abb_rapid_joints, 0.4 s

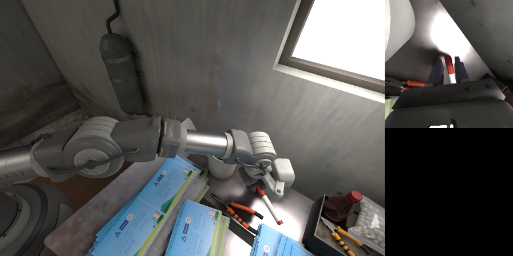R joints -6 75 -17 32 22 57 74, 791 36 859, 30 6 -95, 93 18 31, 29. Torso joints 79. Camera 538 -207 1399, 10 69 -71, 99 -13 1
MoveAbsJ [-6.4,74.7,-17.1,32.2,22.2,57.0,73.9], vmax, fine, tool0;
g_MoveTo 29.1;
Set_torso [79.2];

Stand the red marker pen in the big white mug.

MoveAbsJ [-6.0,76.8,-17.0,29.4,22.2,57.3,74.3], vmax, fine, tool0;
